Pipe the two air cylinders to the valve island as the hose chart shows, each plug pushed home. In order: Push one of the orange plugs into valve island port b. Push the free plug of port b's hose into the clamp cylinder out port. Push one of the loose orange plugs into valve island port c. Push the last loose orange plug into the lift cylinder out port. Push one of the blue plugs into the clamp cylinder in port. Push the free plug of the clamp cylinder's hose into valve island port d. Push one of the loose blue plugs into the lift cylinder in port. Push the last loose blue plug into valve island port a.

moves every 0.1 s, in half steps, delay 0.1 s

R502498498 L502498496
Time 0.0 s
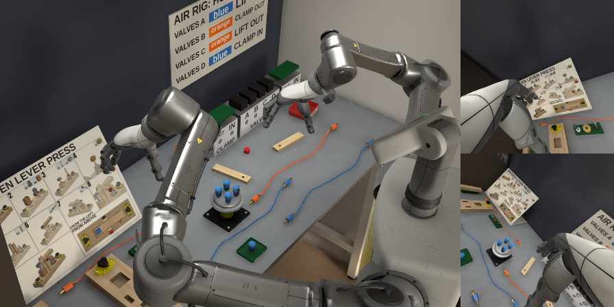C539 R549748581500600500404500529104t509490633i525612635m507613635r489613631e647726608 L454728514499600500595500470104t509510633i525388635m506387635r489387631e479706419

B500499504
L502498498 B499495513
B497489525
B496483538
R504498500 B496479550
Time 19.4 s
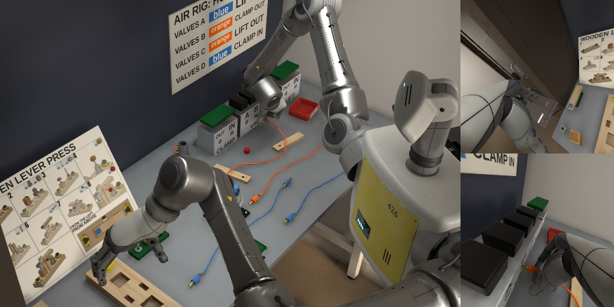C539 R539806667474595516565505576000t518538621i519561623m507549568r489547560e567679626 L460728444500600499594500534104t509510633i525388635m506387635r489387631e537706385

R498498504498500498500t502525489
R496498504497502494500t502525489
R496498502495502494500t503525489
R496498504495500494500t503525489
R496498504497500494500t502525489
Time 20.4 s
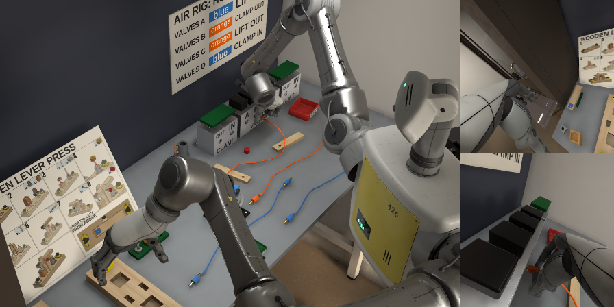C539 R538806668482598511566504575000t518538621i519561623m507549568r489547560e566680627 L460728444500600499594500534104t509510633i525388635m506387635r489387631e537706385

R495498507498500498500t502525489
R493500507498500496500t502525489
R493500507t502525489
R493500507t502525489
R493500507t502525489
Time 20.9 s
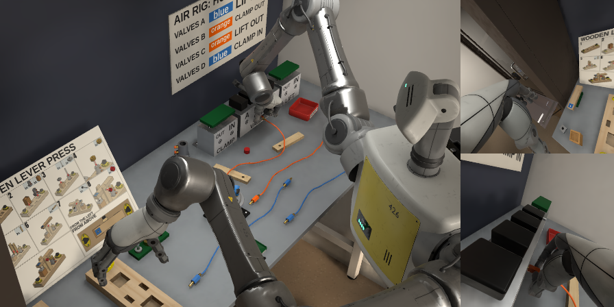C539 R538806668485598510566503575000t518538621i519561623m507549568r489547560e565680627 L460728444500600499594500534104t509510633i525388635m506387635r489387631e537706385

R491500507t502525489
Rt502525489
Rt502525489
Rt502525489
R492500505t502525489
R502500500t502525489
Rt502525489
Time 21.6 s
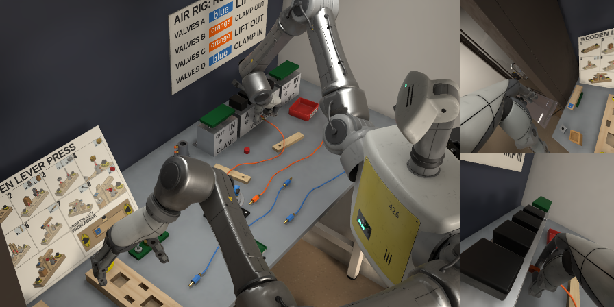C539 R537806668484598510566503575000t518538621i519561623m507549568r489547560e565680627 L460728444500600499594500534104t509510633i525388635m506387635r489387631e537706385

Rt502525489
Rt502525489
Rt502525489
Rt502525489
R496498502t502525489
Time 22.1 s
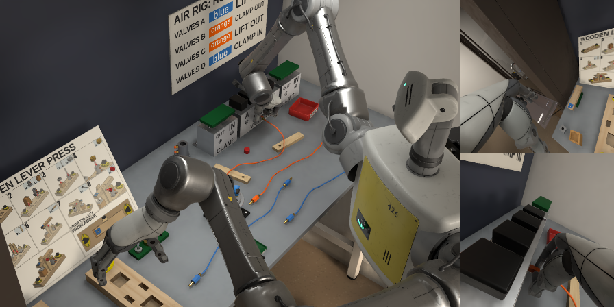C539 R537806668484598510566503575000t518538621i519561623m507549568r489547560e565680627 L460728444500600499594500534104t509510633i525388635m506387635r489387631e537706385

R494498505t502525489
R491500509t502525489
R487500511t502525489
R483500514t502525489
R483500514t502525489
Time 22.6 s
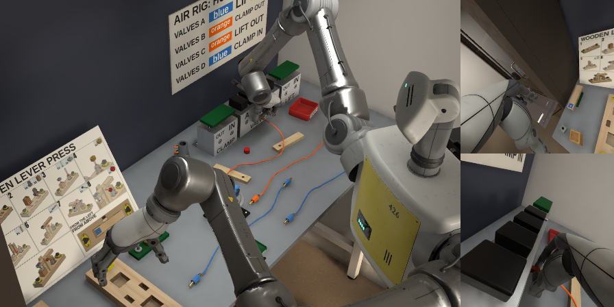C539 R537806669485598510567503575000t518538621i519561623m507549568r489547560e564681627 L460728444500600500594500534104t509510633i525388635m506387635r489387631e537706385

R484500516t502525489
R482500518t502525489
R482500516t502525489
R485500514t502525489
Rt502525489
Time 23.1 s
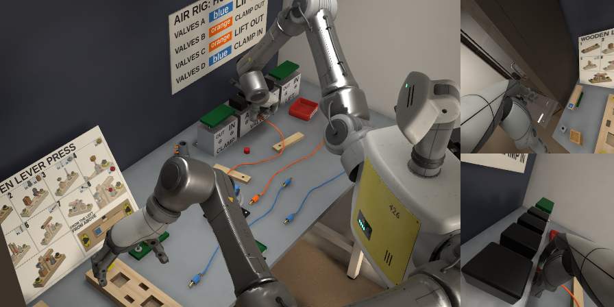C539 R535806670485598510566503575000t518538621i519561623m507549568r489547560e564682627 L460728444500600500594500534104t509510633i525388635m506387635r489387631e537706385

Rt502525489
Rt502525489
Rt502525489
Rt502525489
R496500504t502525489
R506500497t502525489
R508500497t502525489
Rt502525489
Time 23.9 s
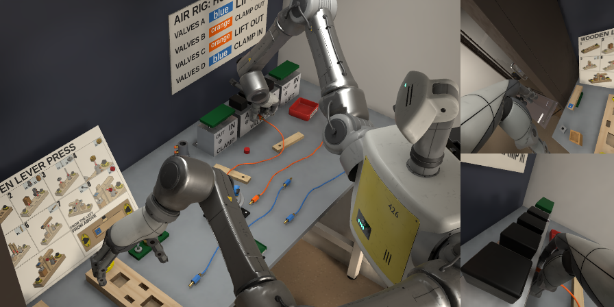C539 R535806670484598510566503575000t518538621i519561623m507549568r489547560e564681627 L460728444500600499594500534104t509510633i525388635m506387635r489387631e537706385

Rt502525490
Rt502525490
Rt502521491i504479487
R504498500t501509497i502491496
R502498500t500500499i500499500
Rt500499500i499500500
Ri499501500
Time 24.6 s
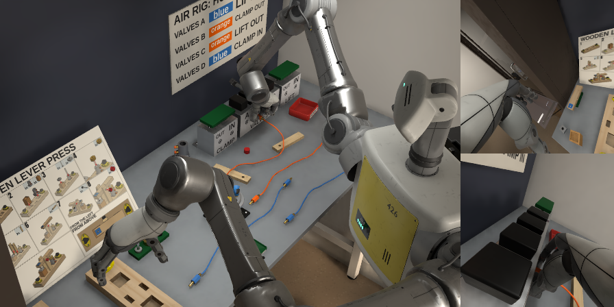C539 R535806670485598510566503575003t517536621i520562624m507549568r489547560e564681627 L460728444500600499594500534104t509510633i525388635m506387635r489387631e537706385

Rt500500499
R506498497t500499500i500502500
R515486488t499494500i499508499m500499502r500499502
R528468479t498489501i499513499m500499506r500498505
R535442466t497486501i498514500r500499506
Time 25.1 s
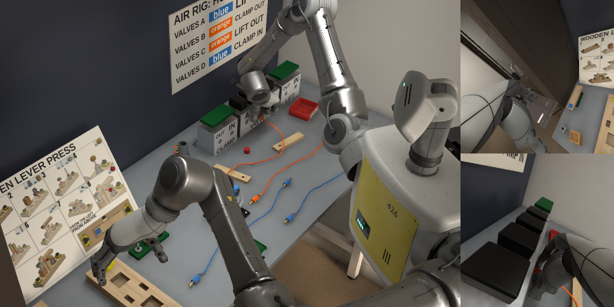C539 R537804668485598510566503575009t517532621i518567623m507548569r489546561e567678626 L460728444500600499594500534104t509510633i525388635m506387635r489387631e537706385

R536418458500498500500t498488501i498511501m500500507r500499506
R522410443502494502500t499494501m500500506r500499506e565438467
R502416427502490502500t500499500m500500506e561448467
R483430417502488502500t500501500i500501500r500499503
R468442413502488504500
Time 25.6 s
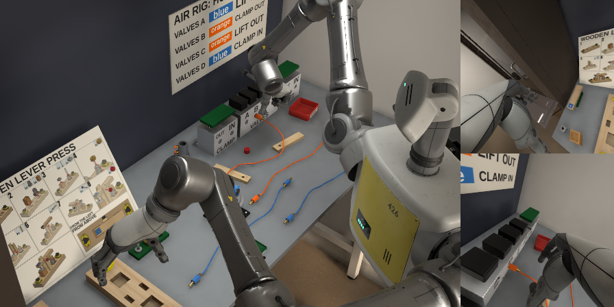C539 R542784654483598511562502578028t515520622i517580624m507547579r489544570e582662617 L460728444500600499594500534104t509510633i525388635m506387635r489387631e537706385

R454458410502486504500
R444474409502486504500
R438486408502488504500
R436490406502488504500e455538527
R436490406502488504500e447546532
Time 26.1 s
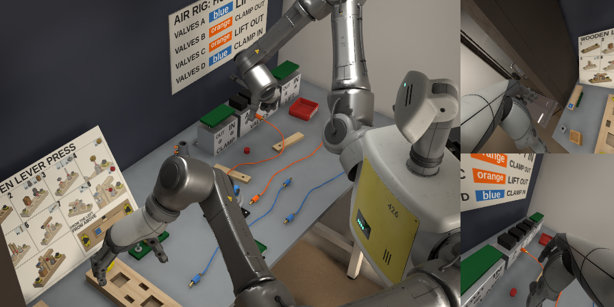C539 R527775630479597512553501585027t515521622i517581624m507547580r490544571e578664618 L460728444500600499594500534104t509510633i525388635m506387635r489387631e537706385

R436488408502488504500e437552531
R436488408502488504500e427560530
R438490412502488504500e418570527
R450492427500490504500
R464494446500492504500
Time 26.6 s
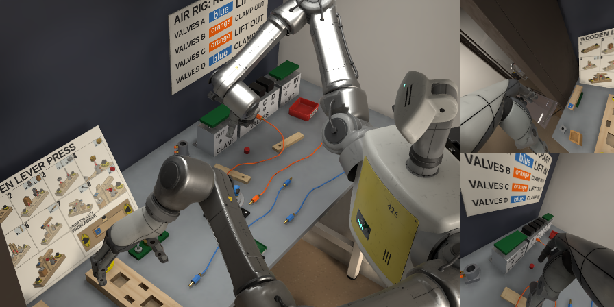C539 R510772607475596512543500590027t515521622i517581624m507547580r490544571e560679625 L460728444500600499594500534104t509510633i525388635m506387635r489387631e537706385

R480496468
R495498487
hold
hold
hold
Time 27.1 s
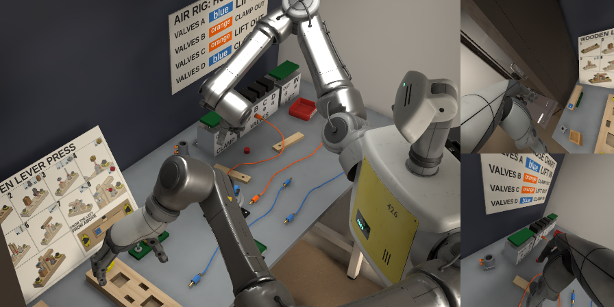C539 R506772601474596512541500591027t515521622i517581624m507547580r490544571e556683626 L460728444500600499594500534104t509510633i525388635m506387635r489387631e537706385

R502498498 B495501496
B484503489
B471505480
B459507472
B449509466
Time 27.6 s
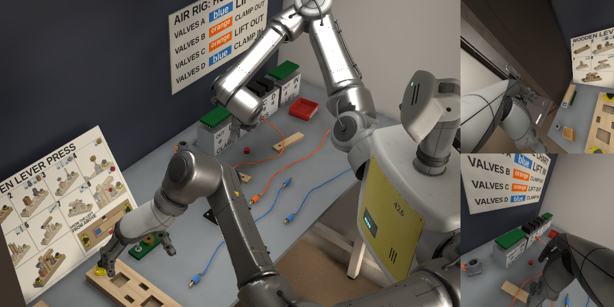C539 R522772609475596513546500589027t515521622i517581624m507547580r490544571e576682631 L468728455500600500596500528104t509510633i525388635m506387635r489387631e543706391

B442510461
B439511458
B438512457
B441512459
B446510463
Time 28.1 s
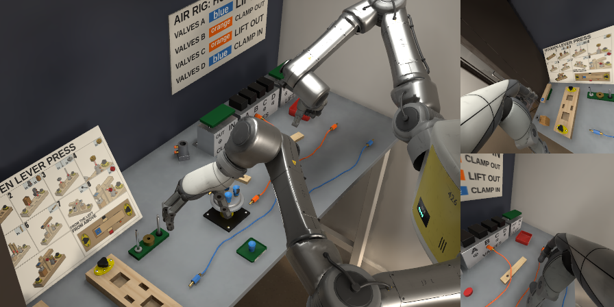C539 R574772627476596517559500581027t515521622i517581624m507547580r490544571e628683641 L497728483500600499599500514104t509510633i525388635m506387635r489387631e560706408

B454508468
B465506475
B477504484
hold
hold
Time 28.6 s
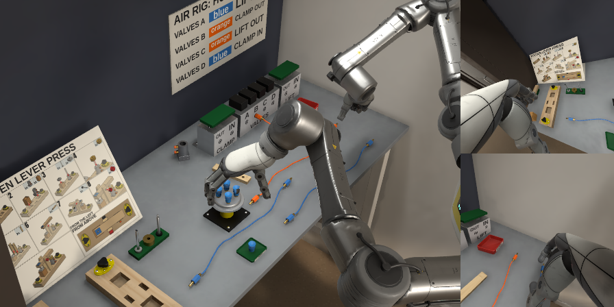C539 R601772633477596519565500576027t515521622i517581624m507547580r490544571e656684643 L513728495499600499600501506104t509510633i525388635m506387635r489387631e570706416

hold
hold
hold
hold
hold
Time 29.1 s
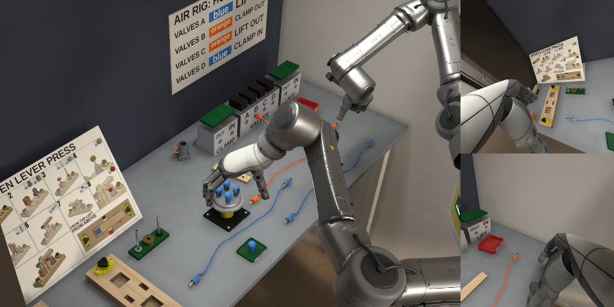C539 R601772633478596519565500576027t515521622i517581624m507547580r490544571e656683643 L513728495500600499600501506104t509510633i525388635m506387635r489387631e570706416

hold
hold
hold
hold
R496502496498498500500
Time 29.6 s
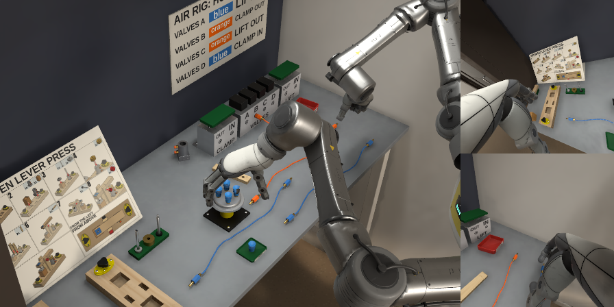C539 R600772633478596519565500576027t515521622i517581624m507547580r490544571e656683643 L512728495500600499600500506104t509510633i525388635m506387635r489387631e570706416

R475514491490490501500
R444530484482478502500
R415542477476468503500
R386550466470456505500
R360552453469442507500e433562513
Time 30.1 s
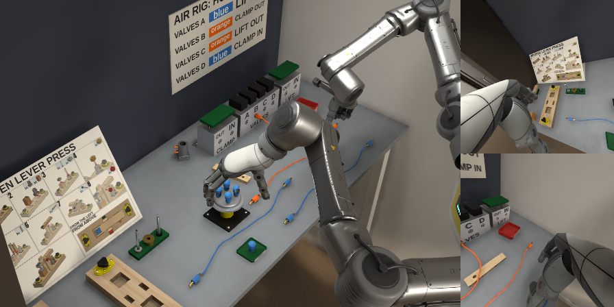C539 R582782627475597496545515588027t515521622i517581624m507547580r489544571e648692646 L512728495500600499600500506104t509510633i525388635m506387635r489387631e570706416

R342546439473430511500e418558505
R327534428481420514500e398550491
R324522420492416517500e391538480
R324508416500414522500e390520468
R334492417511414523500e393508457
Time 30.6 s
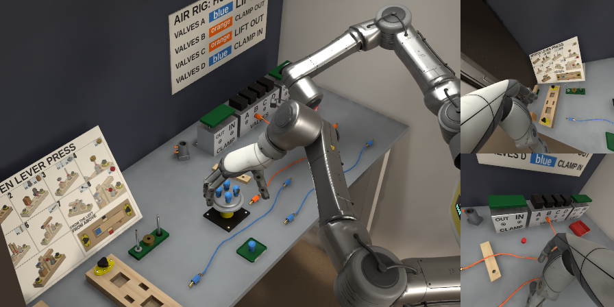C539 R531791606483592465467528590027t515521622i517581624m507547580r489544571e621704643 L512728495500600499600500506104t509510633i525388635m506387635r489387631e570706416

R351476422519420524500e400496450
R370466430523430524500e414486449
R393462441523440524500e428484451
R421464456522454520500e447482459
R449472471516470514500e463488470
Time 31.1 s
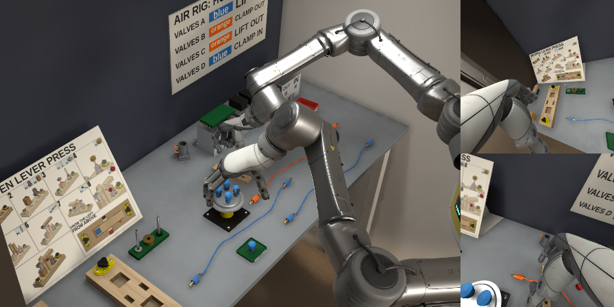C539 R503784592485595474422506563027t515521622i517581624m507547580r489544571e600700631 L512728495500600499600500506104t509510633i525388635m506387635r489387631e570706416

R474482485509486509500
hold
hold
hold
hold
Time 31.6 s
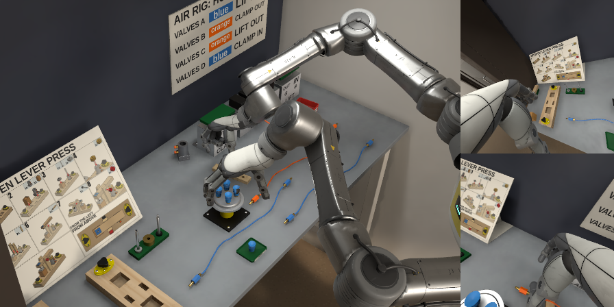C539 R499782590483596476419500558027t515521622i517581624m507547580r489544571e598699629 L512728495500600499600500506104t509510633i525388635m506387635r489387631e570706416

R502518496500498500500
R502538498500496500500
R500558500500496500500
R500568500500496502500
R502572500500496502500
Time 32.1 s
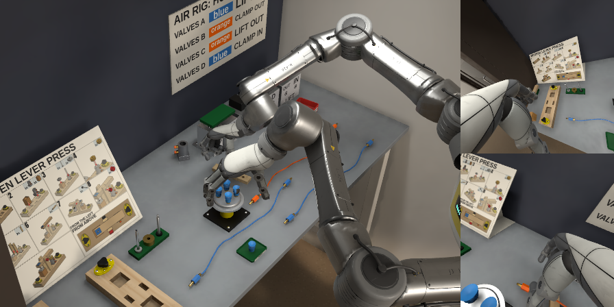C539 R499794590484596476417500555027t515521622i517581624m507547580r489544571e595705628 L512728495500600499600500506104t509510633i525388635m506387635r489387631e570706416

R502568500500496500500
R502554500500496500500
R502538498
R502518500500498502500
hold
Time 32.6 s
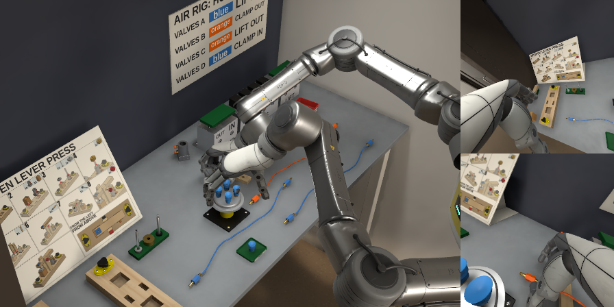C539 R498807590485596475415500553027t515521622i517581624m507547580r489544571e592712627 L512728495500600499600500506104t509510633i525388635m506387635r489387631e570706416

R504498498
hold
R502500498t500501500i500498500
R502506500500502500500t501505500i501495500
R504516500e485508488
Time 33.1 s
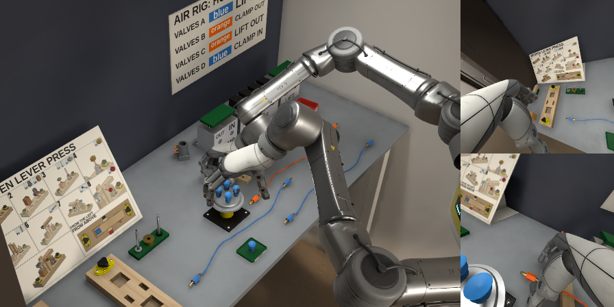C539 R498808591485596475415500553025t515522622i517579624m507547580r489544571e592712627 L512728495500600499600500506104t509510633i525388635m506387635r489387631e570706416

R504524498i501495500e485514488
R504526498t500504500i500495500
R504524500t500504500i500495500
R504518498t501504500i501495500
R504510498t501504500i501495500
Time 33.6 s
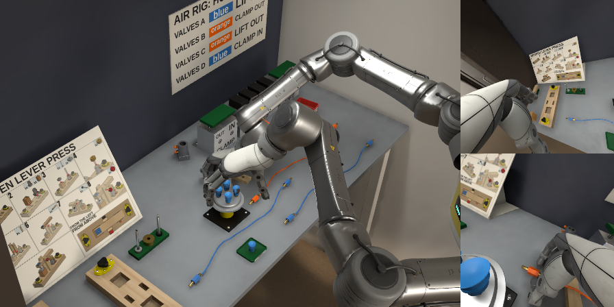C539 R499815591485596475415500553015t516529622i518571624m507547580r489544571e590716625 L512728495500600499600500506104t509510633i525388635m506387635r489387631e570706416

R504502498t501504500i501495500
Rt501504500i500495500
Rt501504500i500495500
Rt500504500i500495500
Rt501504500i501495500
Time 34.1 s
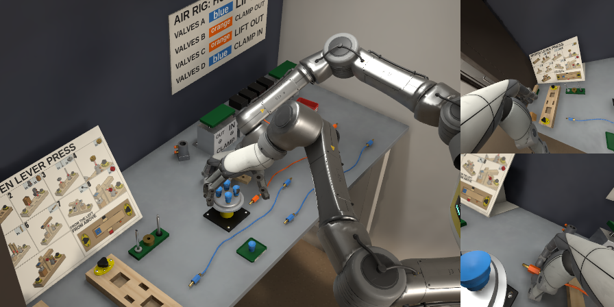C539 R499816590485596475415500553005t517534622i519564624m507547580r489544571e590716625 L512728495500600499600500506104t509510633i525388635m506387635r489387631e570706416

Rt501504500i500499499
Rt501508497i502491495m500500499r500500499
Rt501515494i503484491m500500496r500500497
R502494498t500510496i502488494
R502478498500502500500t500510497i501490496m500500497r500500497
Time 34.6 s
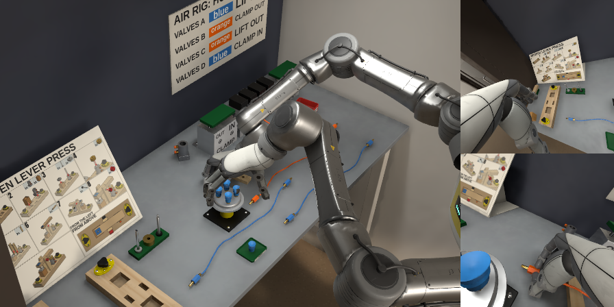C539 R499816590485596475415500553000t518538621i520560622m507547577r490544569e590716625 L512728495500600499600500506104t509510633i525388635m506387635r489387631e570706416

R502458498500506500500t500511496i501490495m500500497r500500497
R504446500500520500500t501511496m500500497r500500497
R506444499500536498500t501511496i502490495m500500497r500500497
R506448501500546498500t501513495i502488494m500500497r500501497
R508456503498552498500t501515494i502487493m500500497r500501497
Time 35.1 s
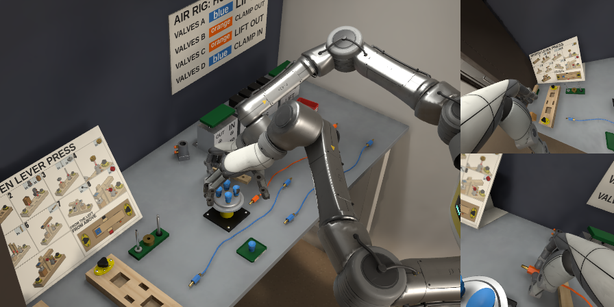C539 R499802592478595479434501575000t518537622i519560623m507548572r490544564e591710625 L512728495500600499600500506104t509510633i525388635m506387635r489387631e570706416

R513464509498554498500t502516494i503486493m500500497
R518468514498554498500t502517493i503485492m500501497r500501498e480488478
R520472520498554498500t501518493i503484492
R523476524498554498500t502518492i501483490
R527482529500554496500t502519492
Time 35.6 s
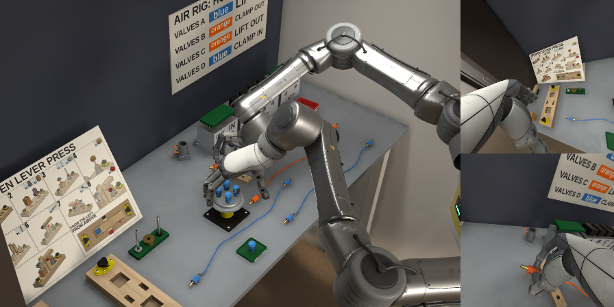C539 R503795597471595488473504596000t518538622i521560623m507549568r489545561e588707622 L512728495500600499600500506104t509510633i525388635m506387635r489387631e570706416

R532486535500554496500t502520491i502482489r499501500
R535492541498554498500t502519491i503483490r499501499
R537496544498556500500t502518492i503484491
R539500548498556498500t502517492
R540502552498554498500t502517493m500500499
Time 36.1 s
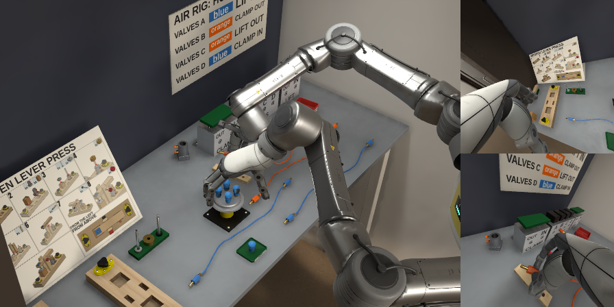C539 R512794609469595500523507597000t518538622i522560623m507549568r489546560e589707623 L512728495500600499600500506104t509510633i525388635m506387635r489387631e570706416

R536506554498554500500t502517493i500485492
R530514551498552500500t502517493
R511528543498540498500t503517493
R494540535500526498500t503516493i494488493
R487540526500516500500t503515493i492490493
